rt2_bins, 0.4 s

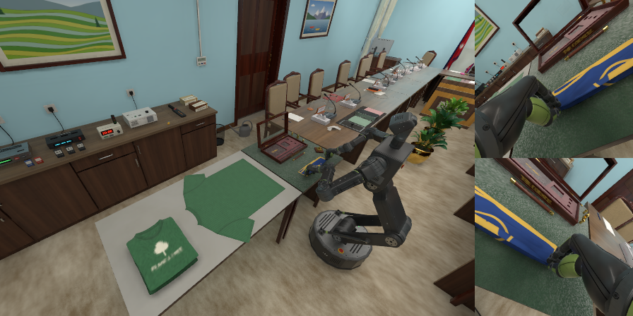R 427 -144 33, 5 0 -100, 100 1 5, 0, tips 14 42 125, 22 52 126, 6 49 126, -13 47 122, -28 49 109. L 426 175 32, 25 0 -97, -97 -1 -25, 0, tips 14 -35 123, 21 -47 124, 5 -44 124, -13 -47 122, -28 -49 109. Base. Camera -81 1468 1147, 58 -53 -62, -66 -75 4

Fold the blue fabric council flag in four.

0 125 127 126 128 128 128 255 128 128 128 128 128 128 128 128 128 128 128 128 128 128 128 124 128 126 128 128 128 255 128 128 128 128 128 128 128 128 128 128 128 128 128 128 128 128 128 128
